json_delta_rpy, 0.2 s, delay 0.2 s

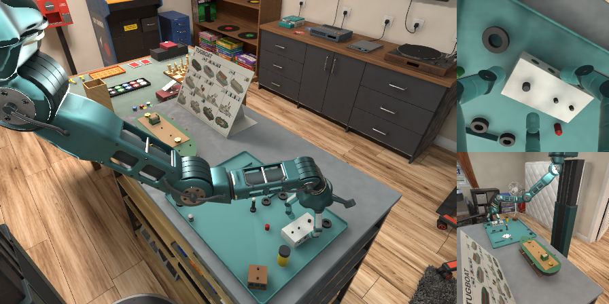R 578 -277 887, 0 0 -100, -99 12 0, 73, tips 0 -45 152, 39 22 152, -39 23 152. Base. Camera 42 -527 1586, 52 58 -63, 75 -67 0

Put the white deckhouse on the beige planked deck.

{"arm": {"position": {"x": 0.1, "y": 0.0, "z": -0.5}, "rotation": {"roll": -0.3, "pitch": -0.2, "yaw": -0.5}}}
